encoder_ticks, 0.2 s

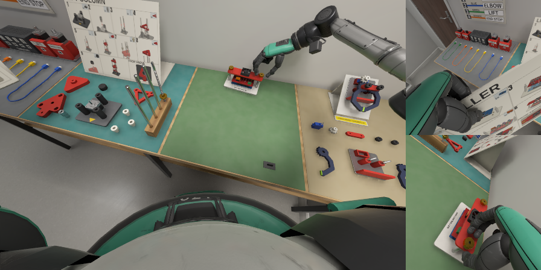R joints 80 53 -77 60 118 -67 -67, 596 -318 939, 2 5 -100, 43 90 6, 32, tips 15 24 124, 24 70 125, 7 70 125, -10 40 66, -22 39 60. L joints 123 80 -53 65 66 -115 17, 344 626 1323, 7 -27 -96, -79 -60 11, 0, tips 15 -35 124, 21 -48 125, 4 -47 124, -12 -46 121, -27 -48 109. Torso joints 277. Base. Head -6 56. Camera 109 -7 1314, 48 -6 -87, -10 -99 1
2960,2646,1176,2727,3392,1280,1287,32,15,24,124,24,70,125,7,70,125,-10,40,66,-22,39,60,3449,2957,1444,2789,2795,735,2246,0,15,-35,124,21,-48,125,4,-47,124,-12,-46,121,-27,-48,109,277,0,0,2048,1982,2681

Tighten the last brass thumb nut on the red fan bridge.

2961,2619,1185,2680,3400,1232,1220,32,15,24,124,24,70,125,7,70,125,-10,40,66,-21,39,60,3451,2957,1444,2790,2795,732,2246,0,15,-60,115,19,-29,115,5,-42,121,-12,-43,119,-27,-48,109,277,0,0,2048,1982,2680
